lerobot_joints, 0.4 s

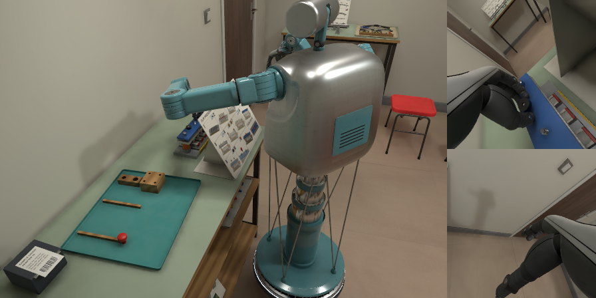R joints 48 18 -23 116 20 -112 30, 515 -181 242, 0 0 -100, 100 0 0, 96, tips 15 -12 123, 21 106 124, 4 106 125. L joints 74 62 -81 94 95 -47 -27, 508 280 119, -1 1 -100, -61 79 1, 28, tips 15 -25 124, 24 -68 125, 6 -68 125. Torso joints 346. Base. Camera -795 865 898, 72 -40 -57, -50 -86 -3
{"right_j1.pos": 48.0, "right_j2.pos": 17.7, "right_j3.pos": -22.5, "right_j4.pos": 115.6, "right_j5.pos": 20.1, "right_j6.pos": -112.4, "right_j7.pos": 30.1, "right_grip.pos": 100, "right_thumb_x.pos": 15.1, "right_thumb_y.pos": -11.9, "right_thumb_z.pos": 123.1, "right_index_x.pos": 21.2, "right_index_y.pos": 105.6, "right_index_z.pos": 124.3, "right_middle_x.pos": 4.1, "right_middle_y.pos": 106.2, "right_middle_z.pos": 125.3, "left_j1.pos": 73.8, "left_j2.pos": 61.9, "left_j3.pos": -81.3, "left_j4.pos": 94.3, "left_j5.pos": 95.0, "left_j6.pos": -46.8, "left_j7.pos": -27.4, "left_grip.pos": 29, "left_thumb_x.pos": 14.7, "left_thumb_y.pos": -25.4, "left_thumb_z.pos": 124.5, "left_index_x.pos": 24.2, "left_index_y.pos": -67.6, "left_index_z.pos": 125.1, "left_middle_x.pos": 6.0, "left_middle_y.pos": -68.5, "left_middle_z.pos": 125.1, "t1.pos": 346.0, "forward.pos": 0.0, "left.pos": 0.0, "turn_left.pos": 0.0}

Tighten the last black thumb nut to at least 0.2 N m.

{"right_j1.pos": 48.0, "right_j2.pos": 17.7, "right_j3.pos": -22.6, "right_j4.pos": 115.6, "right_j5.pos": 20.0, "right_j6.pos": -112.3, "right_j7.pos": 30.1, "right_grip.pos": 100, "right_thumb_x.pos": 15.0, "right_thumb_y.pos": -11.9, "right_thumb_z.pos": 123.1, "right_index_x.pos": 21.2, "right_index_y.pos": 105.6, "right_index_z.pos": 124.3, "right_middle_x.pos": 4.0, "right_middle_y.pos": 106.1, "right_middle_z.pos": 125.3, "left_j1.pos": 74.8, "left_j2.pos": 64.4, "left_j3.pos": -84.3, "left_j4.pos": 102.5, "left_j5.pos": 75.5, "left_j6.pos": -42.4, "left_j7.pos": 5.0, "left_grip.pos": 30, "left_thumb_x.pos": 14.8, "left_thumb_y.pos": -24.8, "left_thumb_z.pos": 124.5, "left_index_x.pos": 24.2, "left_index_y.pos": -68.8, "left_index_z.pos": 125.1, "left_middle_x.pos": 5.9, "left_middle_y.pos": -68.7, "left_middle_z.pos": 125.1, "t1.pos": 346.5, "forward.pos": 0.0, "left.pos": 0.0, "turn_left.pos": 0.0}
